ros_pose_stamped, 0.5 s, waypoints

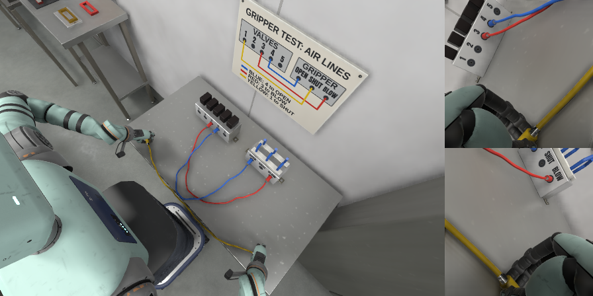R 299 -368 15, 5 -15 -99, 94 33 0, 8, tips 12 28 104, 18 48 105, 3 50 105. L 292 286 15, 5 15 -99, -94 34 0, 8, tips 11 -28 104, 17 -48 106, 3 -50 105. Base. Camera 199 -226 882, 33 27 -91, 71 -71 5
right_pose: {position: {x: 0.2990, y: -0.3681, z: 0.0145}, orientation: {x: 0.576, y: 0.814, z: -0.048, w: 0.066}}
right_gripper: {position: 0.0084}
right_thumb: {thumb_x: 0.0122, thumb_y: 0.0279, thumb_z: 0.1041}
right_index: {index_x: 0.0178, index_y: 0.0483, index_z: 0.1053}
right_middle: {middle_x: 0.0034, middle_y: 0.0496, middle_z: 0.1047}
left_pose: {position: {x: 0.2920, y: 0.2863, z: 0.0149}, orientation: {x: -0.571, y: 0.817, z: 0.047, w: 0.065}}
left_gripper: {position: 0.0084}
left_thumb: {thumb_x: 0.0110, thumb_y: -0.0279, thumb_z: 0.1039}
left_index: {index_x: 0.0171, index_y: -0.0480, index_z: 0.1057}
left_middle: {middle_x: 0.0027, middle_y: -0.0497, middle_z: 0.1048}
base: {forward: 0.0000, left: 0.0000, turn_left: 0.000}

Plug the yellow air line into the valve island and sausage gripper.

right_pose: {position: {x: 0.3058, y: -0.3683, z: 0.0490}, orientation: {x: 0.566, y: 0.821, z: -0.047, w: 0.066}}
right_gripper: {position: 0.0000}
right_thumb: {thumb_x: 0.0175, thumb_y: 0.0614, thumb_z: 0.0865}
right_index: {index_x: 0.0163, index_y: 0.0263, index_z: 0.0938}
right_middle: {middle_x: 0.0040, middle_y: 0.0380, middle_z: 0.0988}
left_pose: {position: {x: 0.2983, y: 0.2894, z: 0.0489}, orientation: {x: -0.555, y: 0.828, z: 0.042, w: 0.064}}
left_gripper: {position: 0.0000}
left_thumb: {thumb_x: 0.0191, thumb_y: -0.0619, thumb_z: 0.0859}
left_index: {index_x: 0.0160, index_y: -0.0249, index_z: 0.0937}
left_middle: {middle_x: 0.0038, middle_y: -0.0385, middle_z: 0.0992}
